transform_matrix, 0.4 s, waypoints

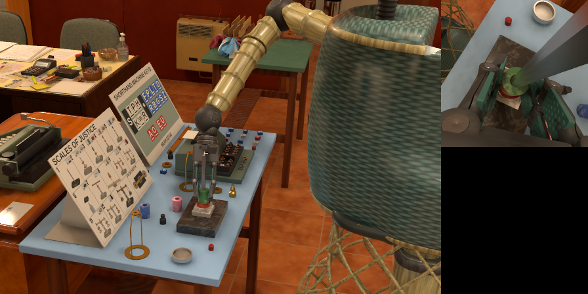R 520 -36 101, -21 56 -80, 94 35 0, 31. Base. Camera -141 1404 997, 35 -83 -42, -92 -40 3
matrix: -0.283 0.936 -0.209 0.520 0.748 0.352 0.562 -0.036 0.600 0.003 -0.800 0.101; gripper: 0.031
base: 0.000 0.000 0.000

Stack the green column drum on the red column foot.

matrix: -0.283 0.936 -0.209 0.520 0.749 0.352 0.561 -0.036 0.599 0.003 -0.801 0.101; gripper: 0.050
